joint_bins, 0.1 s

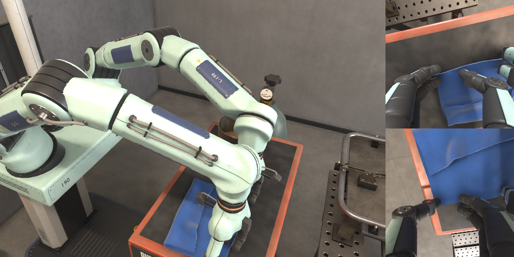R joints -4 53 1 67 -45 76 -83, 726 -201 24, -1 0 -100, 23 97 0, 37, tips 0 -31 176, 15 29 178, -15 29 178. L joints -29 68 -16 49 -28 84 82, 723 -41 24, 0 0 -100, -14 -99 0, 38, tips 0 31 176, 15 -29 178, -15 -30 178. Torso joints 530. Camera 827 -612 701, -34 73 -59, 91 42 0

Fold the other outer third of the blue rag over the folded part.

127 128 127 129 129 127 132 48 128 129 128 128 128 128 128 127 128 128 128 129 128 127 128 125 50 128 128 128 128 129 128 128 128 128 128
